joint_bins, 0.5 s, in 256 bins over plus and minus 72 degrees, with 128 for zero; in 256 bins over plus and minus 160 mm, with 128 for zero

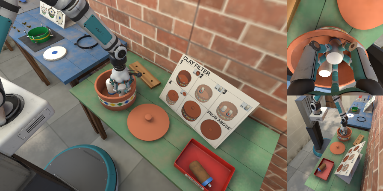R joints 24 36 114 0 30 -167, 493 -193 119, -1 0 -100, -79 61 1, 45, tips 0 -28 146, 26 -8 146, 17 24 145, -20 27 146, -31 -10 146. Torso joints 755. Base. Camera 14 -579 805, 55 29 -78, 47 -89 0

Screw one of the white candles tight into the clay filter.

128 127 128 128 129 128 49 127 127 128 128 128 128 128 129 129 127 128 128 128 128 128 128 128 128 128
